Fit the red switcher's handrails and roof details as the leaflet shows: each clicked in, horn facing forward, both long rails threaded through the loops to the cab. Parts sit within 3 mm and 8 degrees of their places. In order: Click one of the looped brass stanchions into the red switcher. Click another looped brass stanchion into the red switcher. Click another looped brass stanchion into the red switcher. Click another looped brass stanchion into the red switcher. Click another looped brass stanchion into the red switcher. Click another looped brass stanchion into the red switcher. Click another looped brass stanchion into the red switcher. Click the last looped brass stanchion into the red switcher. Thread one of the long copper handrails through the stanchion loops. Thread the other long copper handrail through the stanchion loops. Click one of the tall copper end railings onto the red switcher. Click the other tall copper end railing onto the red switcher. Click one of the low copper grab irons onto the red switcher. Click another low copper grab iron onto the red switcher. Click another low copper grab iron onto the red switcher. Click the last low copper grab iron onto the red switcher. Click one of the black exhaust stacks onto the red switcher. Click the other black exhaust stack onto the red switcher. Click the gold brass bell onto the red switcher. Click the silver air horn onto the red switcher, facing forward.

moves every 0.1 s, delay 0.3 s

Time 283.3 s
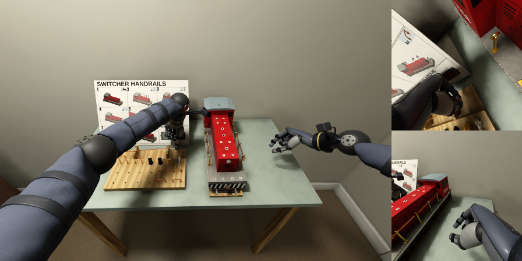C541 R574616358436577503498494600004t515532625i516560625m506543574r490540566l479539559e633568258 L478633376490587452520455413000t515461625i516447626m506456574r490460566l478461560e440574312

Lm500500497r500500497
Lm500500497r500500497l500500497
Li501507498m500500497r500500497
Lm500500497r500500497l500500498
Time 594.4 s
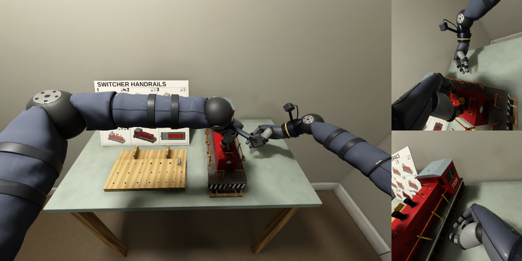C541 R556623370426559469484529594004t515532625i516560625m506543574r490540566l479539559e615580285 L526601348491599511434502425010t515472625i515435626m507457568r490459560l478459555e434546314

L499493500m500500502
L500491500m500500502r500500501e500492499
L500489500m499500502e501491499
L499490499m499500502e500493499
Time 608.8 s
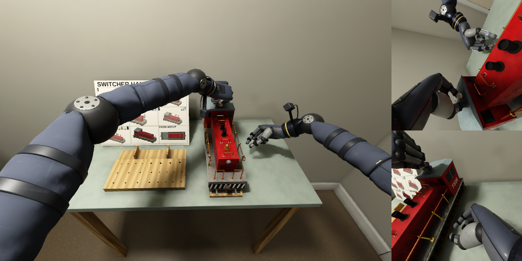C541 R556622370426559469484529594004t515532625i516560625m506543574r490540566l479539559e615580285 L525594403500576565400506493001t514465624i516443626m507455564r490457556l478458551e448550314

Lt503485495i502515495r500499499
Lt504483494i503517493
Lt504481493i504518492
Li504519492
Lt503481493
L500506498
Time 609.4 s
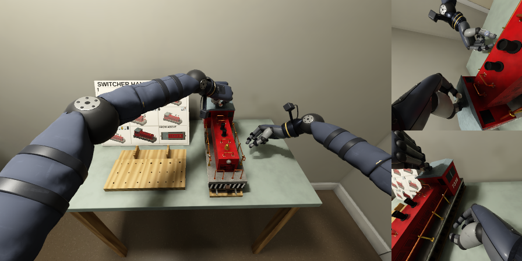C541 R556622370426559469484529594004t515532625i516560625m506543574r490540566l479539559e615580285 L525594403500576565400506493000t515465624i517443626m507455563r490457556l478458551e448550314

hold
L500508496498501501500
hold
R499500500 L499508496
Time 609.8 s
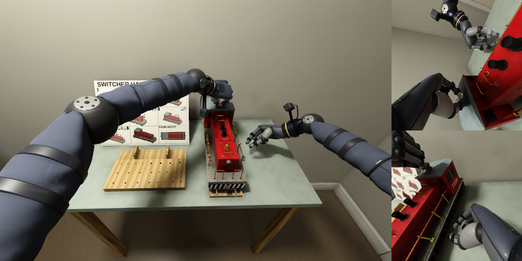C541 R556622370426559469484529594004t515532625i516560625m506543574r490540566l479539559e615580285 L525593404501575566401507493000t517464624i523444626m507455563r490457556l478458551e448550314

Lt501483494
L500507496t501486495i496516494
L500506496t502487496i496514495
L499504497t502488497i497512496
R501500500 L500500499t504489497i500510496
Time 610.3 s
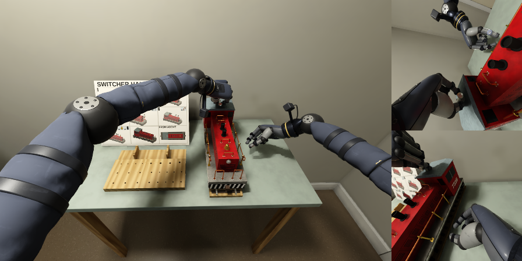C541 R555623370426559469484529594004t515532625i516560625m506543574r490540566l479539559e615580285 L525593404501576565401508493000t517465624i521444626m507455563r490457556l478458551e447550314

Lt505490497i501509497
L500498500t504492497i501508497
Lt504491497
L500498499t502494498i501505498r500500501
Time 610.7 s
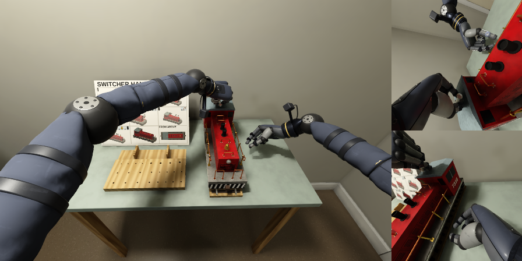C541 R556622370426559469484529594004t515532625i516560625m506543574r490540566l479539559e615580285 L525593403501577564400506493001t515465625i516443626m507455563r490457556l478458551e447550314

Lt500498500i500502500r500501500
Lt500501500i500499500r500500499
Lt500502500i500498500r500500499
Lt500503500i500497500
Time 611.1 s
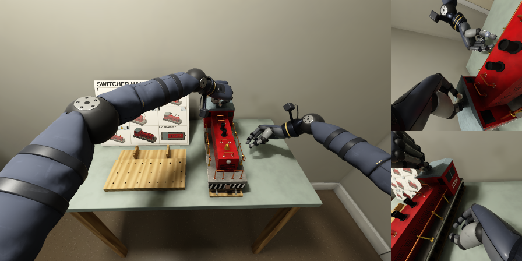C541 R556623370426559469484529594004t515532625i516560625m506543574r490540566l479539559e615580285 L525593403501577564400506493002t515466624i516443626m507455563r490457556l478458551e448550314

Lt500503500i499496500
Lt500502500i499496500m500500502r500501502l500501501
Lt500499500m500502504r500503503l500502504
Lm500503505r500502506l501503504
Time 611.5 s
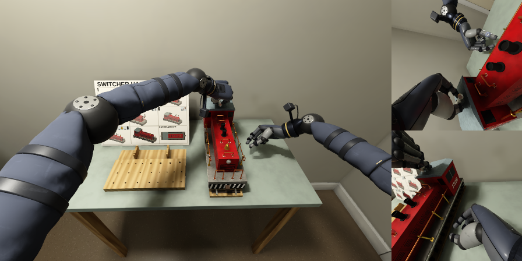C541 R556622370426559469484529594004t515532625i516560625m506543574r490540566l479539559e615580285 L525593403501577564400506493007t515469625i516440626m507455563r490457556l478458551e448549314

Li500500499m499501506r500501504l501501505
hold
Lr500500502l500500503
Lm500500502
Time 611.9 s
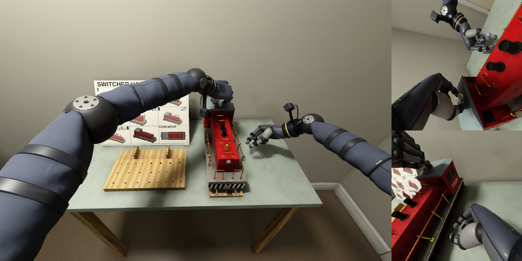C541 R556623370426559469484529594004t515532625i516560625m506543574r490540566l479539559e615580285 L525593403501577564400506493006t515469625i515437626m507458568r490460560l479461555e448549314

Li500501500m500500502r500500502l500500502
Lm500500502r500500502
L500498500m500500502r500500502
L500496500m500499502r500500502
L500494500
L500494500
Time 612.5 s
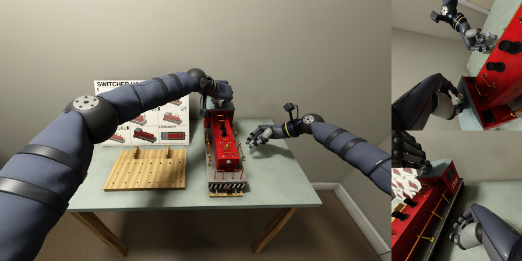C541 R556623370426559469484529594004t515532625i516560625m506543574r490540566l479539559e615580285 L525593403501577564400506493006t515469625i515438625m506457573r490460565l479461559e448549314

L500493500
L499494500t500499500
L499495500t501494498i501504499m500500499r500500499l500500499
L500497500t500499500i500501500m500501500r499500500l500501500
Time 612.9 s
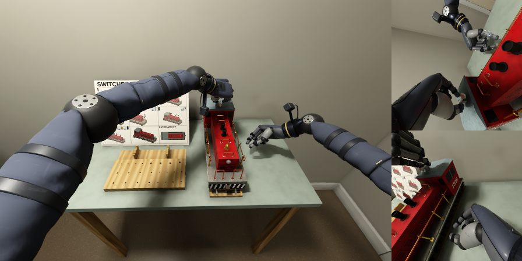C541 R556622370426559469484529594004t515532625i516560625m506543574r490540566l479539559e615580285 L525590403501577564400506493006t515469625i515438625m506456574r490460566l479461559e448548314

Lt500496499i500503499m500500499l501500500
Lt500495499i500504499m500500497r500500497l500500498
Lt500501500i500499500m500500501r500500501l500500501
Li500498501m500500501r500500501l500500501
